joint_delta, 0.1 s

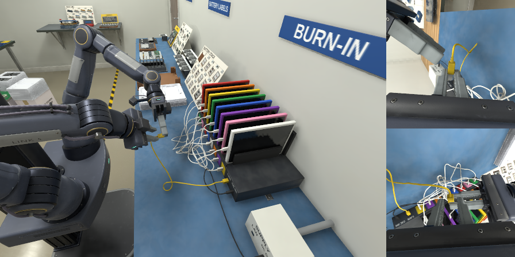R joints 1 -9 15 118 8 36 8, 416 -118 206, 53 45 -72, -7 87 50, 24. L joints -8 28 19 99 41 41 -2, 455 -94 184, 7 -86 -50, -4 50 -87, 11. Torso joints 399. Base. Camera 432 -585 607, 20 74 -64, 97 -24 1

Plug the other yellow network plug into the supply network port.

R499501497501504496495500 L500500500500500500500497 B500500500
